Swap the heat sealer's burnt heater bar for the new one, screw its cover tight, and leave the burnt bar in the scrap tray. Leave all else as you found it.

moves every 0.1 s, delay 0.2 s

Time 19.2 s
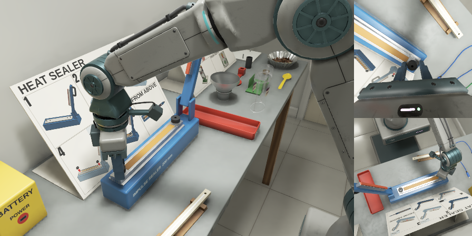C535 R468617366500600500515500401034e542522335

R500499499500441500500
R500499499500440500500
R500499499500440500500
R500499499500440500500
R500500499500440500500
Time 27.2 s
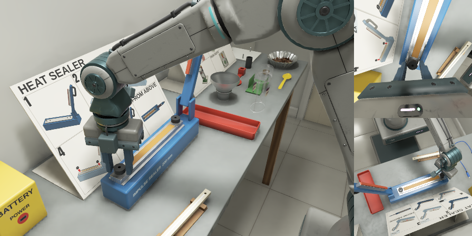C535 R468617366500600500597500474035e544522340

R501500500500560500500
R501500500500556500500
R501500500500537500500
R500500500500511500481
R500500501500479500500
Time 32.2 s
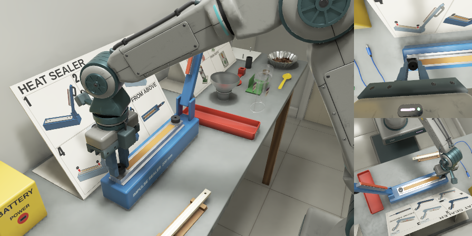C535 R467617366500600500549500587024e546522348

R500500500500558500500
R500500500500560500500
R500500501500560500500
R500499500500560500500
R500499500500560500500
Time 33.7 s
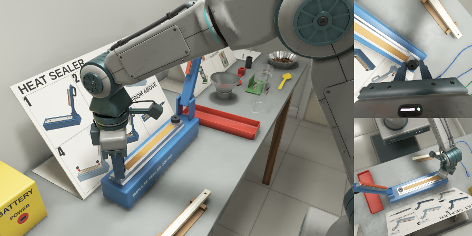C535 R468616366499600500516500401027e542522335

R500500499500446500500
R500500499500445500500
R500501499500445500500
R500501499500446500500
R500501498500446500500
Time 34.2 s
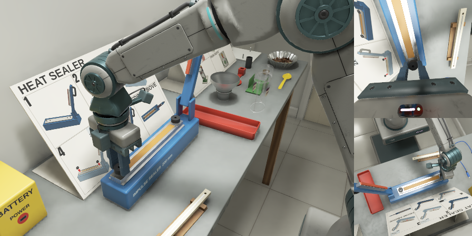C535 R468616367499600500577501436025e543521339

R500500498500446500500
R501500499500446499500
R501500498499446499500
R501500499499449499500e504502513
R501500498499467500500
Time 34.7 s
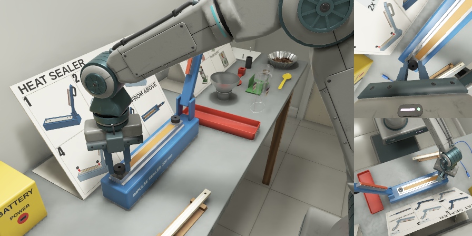C535 R467616367500600500595500533025e545522343

R501500499500486500500
R501498499
R501497499
R501497499
hold
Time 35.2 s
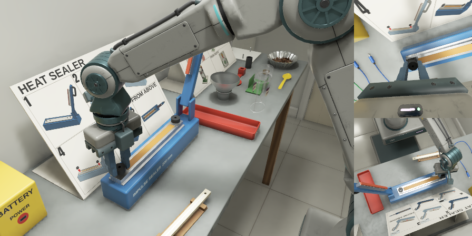C535 R467616366500600500568500573025e546522347

hold
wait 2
R500495500
R500489500
R500485499500502500500
R500485498500504500500
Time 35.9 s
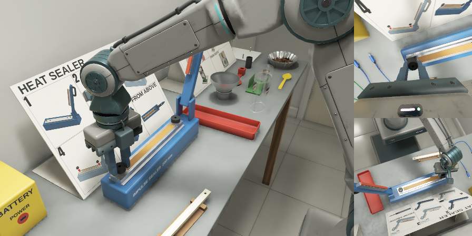C535 R468616366500600500568500573025e547522347

R501490494500508500500
R502495489500512500500
R501501480500514500500
R498504473500514500500
R497509464500514500500
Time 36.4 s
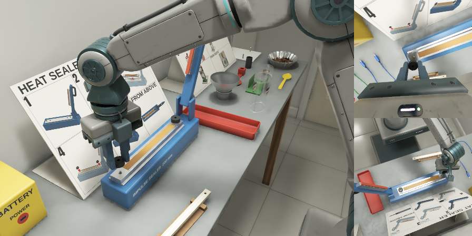C535 R468610364500600500576500565025e549520344

R496514462500515500500
R497526469499516500500
R498537480499517500500
R500543492500517500500
R502541497500515500500
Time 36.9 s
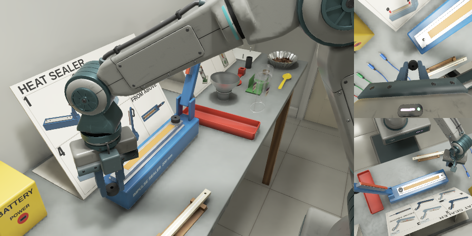C535 R467616348500600500590500544025e546520338

R502535499500509500500
R500528499
R499519499
R500512500
R501505500
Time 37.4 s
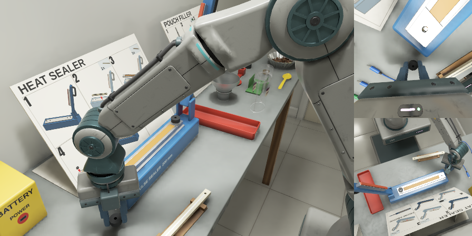C535 R467633345500600499597500524025e538525338

hold
hold
R501502499
R501501499500500500515
hold
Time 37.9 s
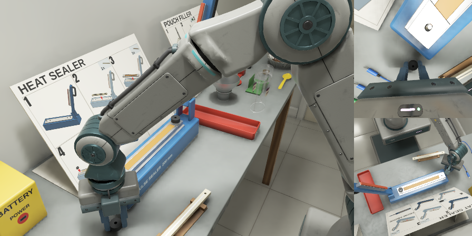C535 R467637345500600500597500525025e537525339

hold
hold
R500498500
R500491500
R501483501500501500500
R502475501500503500500
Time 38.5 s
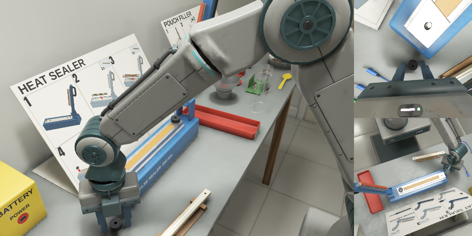C535 R467637345500600500597500525040e537525338

R503469501500506500500
R505460504500516500500
R508455510500526500500
R513458523500529500500
R519466536500527499500
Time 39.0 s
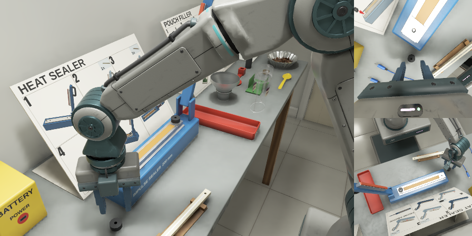C535 R469621346500600500600500509040e544521336

R523477548500526499500
R525485552500525500500
R526493553500523500500
R525496553500521500500
R523497553500519500500
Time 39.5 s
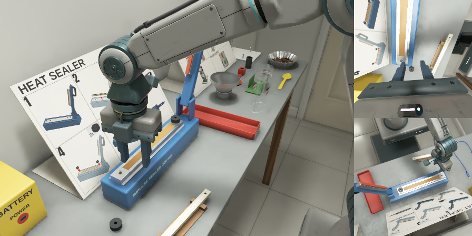C535 R479608367500600500593500463040e554516337

R522497553500519500500
R522499553500520500500
R522500553500522500500
R520502551500524500500e497506520
R518504548501526500500
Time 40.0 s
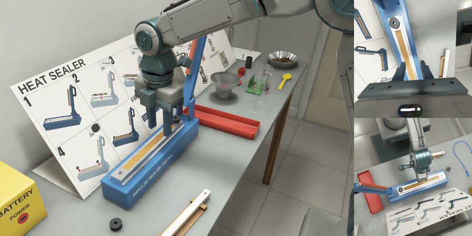C535 R491607394499600499574500433040e556517343

R516506540501528499500
R513506532500529500500
R509507521500528500500
R506507515500524500500
R502505506501514500500
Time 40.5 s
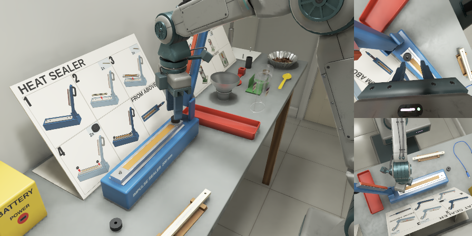C535 R499609414499600499535500406040e554520352

R501502502501506500500
R500500500
hold
hold
hold
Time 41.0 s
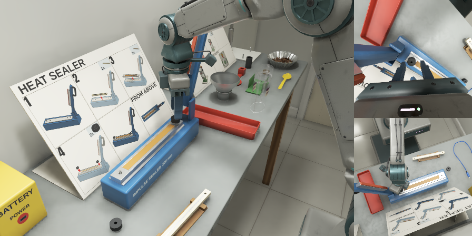C535 R500611417499600500518500402040e552521353

R498509501500499500503
R497517502500498500500
R498520502499499500495
R500514501
R501507500500500500500
R500502500500496500478
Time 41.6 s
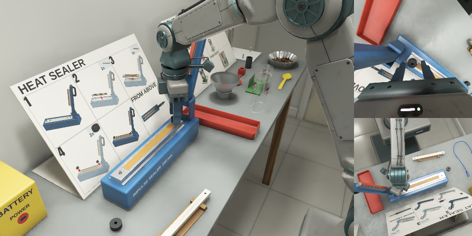C535 R499616417500600500519500402038e550523355

R499500500500476500500
R500500499500455500500
R500500500500443500500
R500500500500440500500
R500500500500440500500
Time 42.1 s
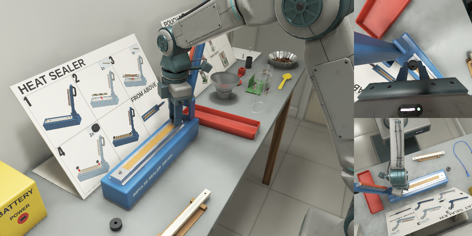C535 R499618418500600500539500408026e550523356

R500500500500440500500
R500500500500440500500
R500501500500444500500
R500501500500464500500
R500501500500489500514
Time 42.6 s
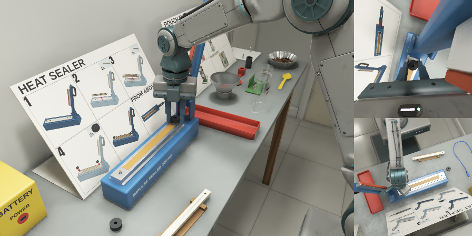C535 R499618418500600500600500497026e555523360

R500501500500520500509
R500500500500544500500
R500499499500557500500e494500494
R500499499500560500500e494500494
R500499500500560500500
